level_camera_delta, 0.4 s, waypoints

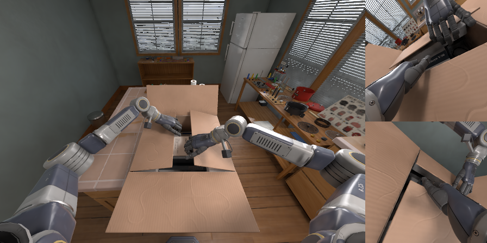R 76 511 331, -1 100 1, -98 -2 21, 0, tips 64 96 80, 23 81 105, 5 84 111, -13 78 105, -30 78 91. L -73 509 465, 2 100 1, -98 3 -21, 0, tips 65 -96 80, 23 -81 105, 5 -84 111, -13 -78 106, -30 -88 93. Base. Head 0 41. Camera 1672, 0 66 75, 100 0 0

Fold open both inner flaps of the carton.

R556416504503510511500t500500500i500500500m500500500r500500500l497484498 L440416486502488489500t500501500m500500499r500500500l497530494 B500500500 E500500
